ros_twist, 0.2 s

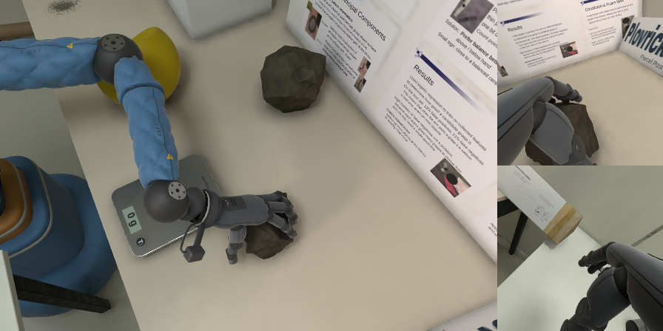R 497 20 198, 0 0 -100, 100 0 0, 96, tips 17 -13 122, 29 106 123, 6 107 125, -18 107 121. L 577 659 66, 43 11 -90, -1 -99 -12, 96, tips 17 18 119, 29 -104 124, 6 -118 119, -20 -127 108. Camera 711 560 720, -40 21 -89, 48 88 -1

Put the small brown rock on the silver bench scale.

right_twist: {linear: {x: 0.000, y: 0.000, z: 0.000}, angular: {x: 0.00, y: 0.00, z: 0.00}}
right_gripper: {position: 0.096}
right_thumb: {thumb_x: 0.000, thumb_y: 0.000, thumb_z: 0.000}
right_index: {index_x: 0.000, index_y: 0.000, index_z: 0.000}
right_middle: {middle_x: 0.000, middle_y: 0.000, middle_z: 0.000}
right_ring: {ring_x: 0.000, ring_y: 0.000, ring_z: 0.000}
left_twist: {linear: {x: 0.014, y: -0.049, z: 0.006}, angular: {x: -0.02, y: -0.03, z: 0.63}}
left_gripper: {position: 0.093}
left_thumb: {thumb_x: 0.001, thumb_y: -0.020, thumb_z: 0.005}
left_index: {index_x: -0.002, index_y: 0.020, index_z: 0.005}
left_middle: {middle_x: 0.000, middle_y: 0.022, middle_z: 0.011}
left_ring: {ring_x: 0.000, ring_y: 0.000, ring_z: 0.000}
